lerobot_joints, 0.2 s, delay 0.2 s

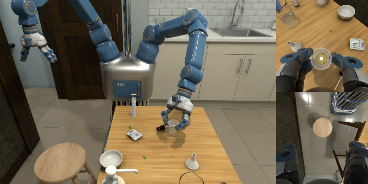R joints 3 16 -21 92 -14 66 -107, 432 -394 305, 0 0 -100, 0 100 0, 115, tips 0 -72 116, 15 70 117, -15 70 117. L joints 30 54 22 83 -9 17 37, 654 232 105, 53 -36 -77, -56 -83 0, 32, tips 0 28 116, 16 -28 117, -15 -26 117. Torso joints 148. Camera 1264 104 579, -88 -2 -48, -3 100 0
{"right_j1.pos": 2.7, "right_j2.pos": 15.8, "right_j3.pos": -20.7, "right_j4.pos": 92.2, "right_j5.pos": -14.2, "right_j6.pos": 65.9, "right_j7.pos": -107.2, "right_grip.pos": 100, "right_thumb_x.pos": 0.0, "right_thumb_y.pos": -71.6, "right_thumb_z.pos": 115.8, "right_index_x.pos": 15.2, "right_index_y.pos": 70.4, "right_index_z.pos": 117.4, "right_middle_x.pos": -15.3, "right_middle_y.pos": 70.4, "right_middle_z.pos": 117.4, "left_j1.pos": 30.0, "left_j2.pos": 53.6, "left_j3.pos": 22.1, "left_j4.pos": 82.7, "left_j5.pos": -9.4, "left_j6.pos": 16.5, "left_j7.pos": 37.4, "left_grip.pos": 28, "left_thumb_x.pos": 0.0, "left_thumb_y.pos": 27.7, "left_thumb_z.pos": 116.0, "left_index_x.pos": 15.7, "left_index_y.pos": -27.6, "left_index_z.pos": 117.5, "left_middle_x.pos": -15.2, "left_middle_y.pos": -26.2, "left_middle_z.pos": 117.3, "t1.pos": 148.0}

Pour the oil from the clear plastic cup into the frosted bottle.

{"right_j1.pos": 2.7, "right_j2.pos": 15.8, "right_j3.pos": -20.7, "right_j4.pos": 92.2, "right_j5.pos": -14.3, "right_j6.pos": 65.9, "right_j7.pos": -107.2, "right_grip.pos": 100, "right_thumb_x.pos": 0.0, "right_thumb_y.pos": -71.6, "right_thumb_z.pos": 115.8, "right_index_x.pos": 15.2, "right_index_y.pos": 70.4, "right_index_z.pos": 117.4, "right_middle_x.pos": -15.3, "right_middle_y.pos": 70.4, "right_middle_z.pos": 117.4, "left_j1.pos": 35.7, "left_j2.pos": 50.3, "left_j3.pos": 29.5, "left_j4.pos": 86.8, "left_j5.pos": -10.6, "left_j6.pos": 23.6, "left_j7.pos": 28.9, "left_grip.pos": 15, "left_thumb_x.pos": 0.0, "left_thumb_y.pos": 24.6, "left_thumb_z.pos": 115.0, "left_index_x.pos": 15.5, "left_index_y.pos": -24.3, "left_index_z.pos": 116.6, "left_middle_x.pos": -15.2, "left_middle_y.pos": -23.8, "left_middle_z.pos": 116.4, "t1.pos": 148.0}
